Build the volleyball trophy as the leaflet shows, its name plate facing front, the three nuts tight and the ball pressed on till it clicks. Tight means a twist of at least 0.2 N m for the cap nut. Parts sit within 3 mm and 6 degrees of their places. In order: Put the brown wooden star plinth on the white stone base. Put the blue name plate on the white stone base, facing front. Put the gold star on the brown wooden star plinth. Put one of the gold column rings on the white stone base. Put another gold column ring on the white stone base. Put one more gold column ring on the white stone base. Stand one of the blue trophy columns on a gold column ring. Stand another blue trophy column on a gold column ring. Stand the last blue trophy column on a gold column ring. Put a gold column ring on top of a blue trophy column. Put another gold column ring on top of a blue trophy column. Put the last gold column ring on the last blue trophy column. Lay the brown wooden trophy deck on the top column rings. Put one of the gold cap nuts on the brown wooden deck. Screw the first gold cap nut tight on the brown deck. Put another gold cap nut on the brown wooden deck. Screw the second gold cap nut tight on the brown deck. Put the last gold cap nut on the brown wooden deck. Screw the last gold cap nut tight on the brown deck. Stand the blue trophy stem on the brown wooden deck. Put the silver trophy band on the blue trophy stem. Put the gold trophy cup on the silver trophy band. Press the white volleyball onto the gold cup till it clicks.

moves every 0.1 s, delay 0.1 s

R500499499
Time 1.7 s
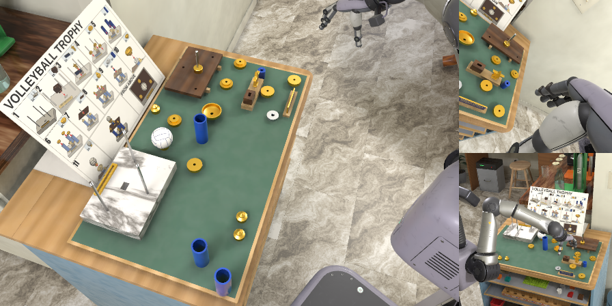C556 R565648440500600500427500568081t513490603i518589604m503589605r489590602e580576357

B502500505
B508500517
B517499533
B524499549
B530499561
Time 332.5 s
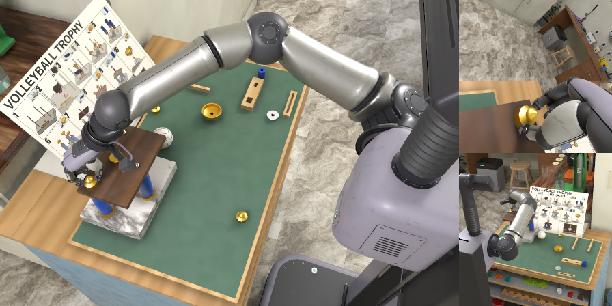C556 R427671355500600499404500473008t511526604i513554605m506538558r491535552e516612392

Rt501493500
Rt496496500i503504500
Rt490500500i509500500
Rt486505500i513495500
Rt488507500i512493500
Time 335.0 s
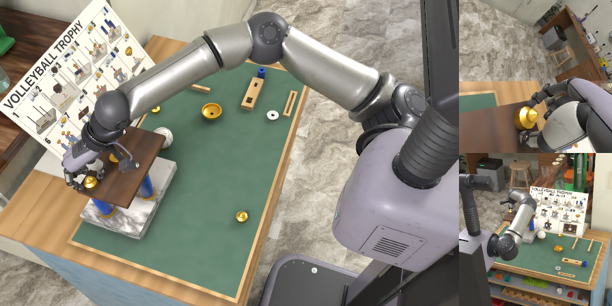C556 R427671354500600499404500473013t501522604i524558605m506538558r491535552e516612392

Rt500510500i500491499
Rt507512499i494488497
Rt510512499i493487497
Rt510507499i494490497
Rt511506499i495491497
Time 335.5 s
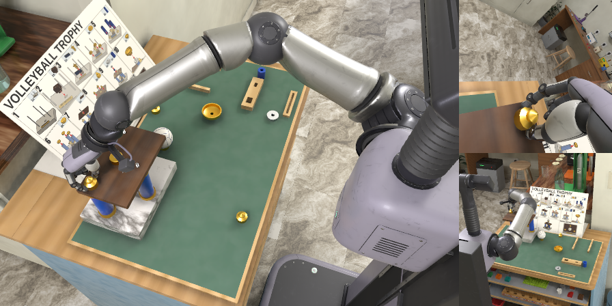C556 R427671354500600499404499473002t500530604i524552605m506538558r491535552e516612391

Ri494491496
Rt511508498i494491496
Rt512508498i494491496
Rt513509497i494490496
Rt513510497
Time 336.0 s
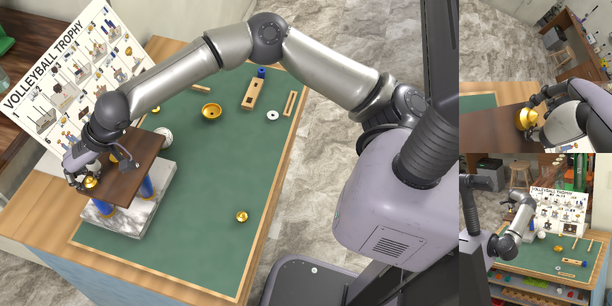C556 R427671354500600499404499473007t503527604i519555605m506538558r491535552e516612392

Ri496489496
Rt511512497
Rt507497500i496502500
Rt506494500i497505500
Rt504495500i499505500
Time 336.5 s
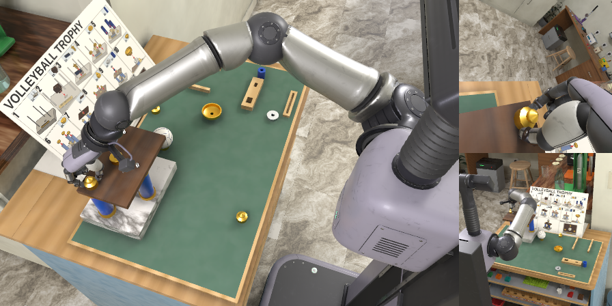C556 R427671354500600499404500473013t510522604i513558605m506538558r491535552e516612392

Rt497498500i505502500
Rt490502500i511498500
Rt486506500i513494500
Rt489508500i510493500
Rt497509500i503492499
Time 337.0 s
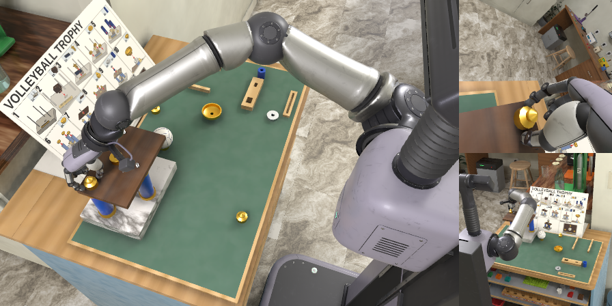C556 R427671354500600499404500473010t498524604i526556605m506538558r491535552e516612392

Rt506511499i497490498
Rt510513498i493487496
Rt511507499i494489497
Ri494490497
Ri494490497
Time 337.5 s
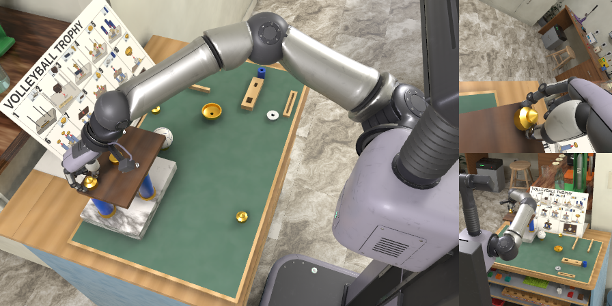C556 R427671354500600499404499473003t501530604i525553605m506538558r491535552e516612392

Rt510507498i493490496
Rt511507498i494490496
Rt512508497i494490496
Rt512508497i495489496
Rt511508497i495490496
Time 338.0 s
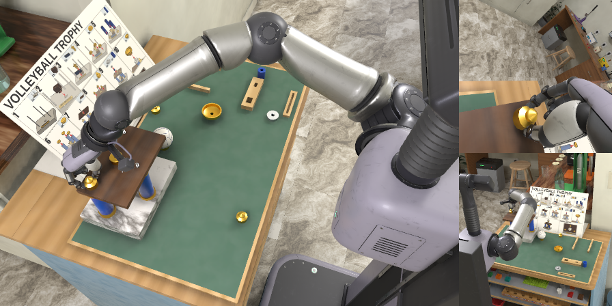C556 R427671355500600499404499473003t505530603i518553605m506538558r491535552e516612392

Rt511508497i497490497
Rt506494501i496504500
Rt505491501i498507500
Rt503489501i499508500
Rt499494500i503505500
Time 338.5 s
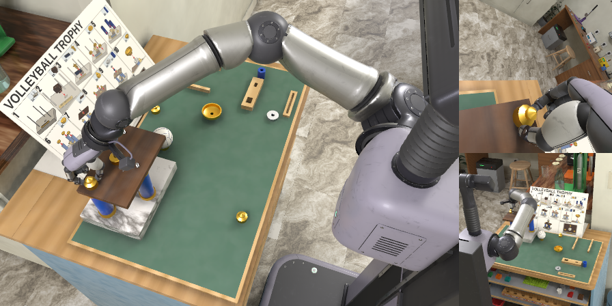C556 R427671354500600499404499473014t511522604i512559604m506538558r491535552e516612392

Rt492499500i509500500
Rt487504500i513496500
Rt487507500i512493500
Rt493508500i506493500
Rt502510500i499491499
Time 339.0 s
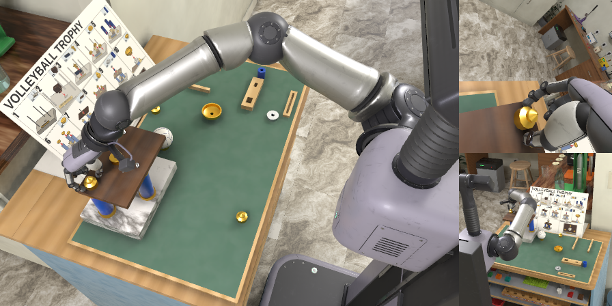C556 R427671354500600499404500473010t498524604i526556605m506538558r491535552e516612391

Rt509513499i494488497
Rt510512499i493487497
Rt510507499i494490497
Rt511506499i494491497
hold
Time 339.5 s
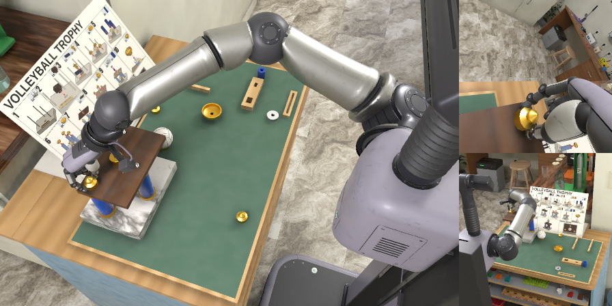C556 R427671354500600499404499473004t500529604i524553605m506538558r491535552e516612391

Rt512508498i494491496
Rt513508498i494490496
Rt513509497i494489496
Ri495489496
Rt511509497i495489496
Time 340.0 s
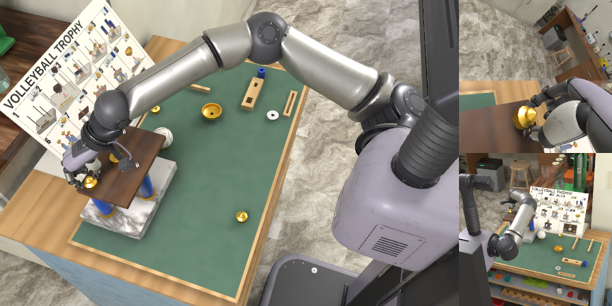C556 R427671355500600499404499473004t506529603i517554605m506538558r491535552e516612392

Rt510508497
Rt506493501i497504500
Rt504489501i500509501
Rt501490501i501508501
Rt495496500i506504500
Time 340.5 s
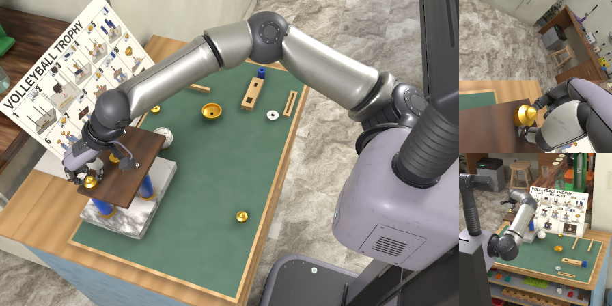C556 R427671355500600499404499473013t511522604i513559605m506538558r491535552e516612392

Rt488502500i511498500
Rt486506500i513494500
Rt490507500i509493500
Rt499509500i502491499
Rt507512500i495489498
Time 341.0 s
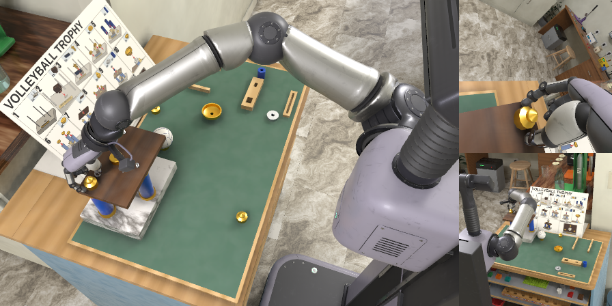C556 R427671354500600499404500473006t497527604i527553605m506538558r491535552e516612392

Rt511513499i493487497
Rt511507499i494490497
hold
Rt511506499i494491496
Rt511507498i493491496
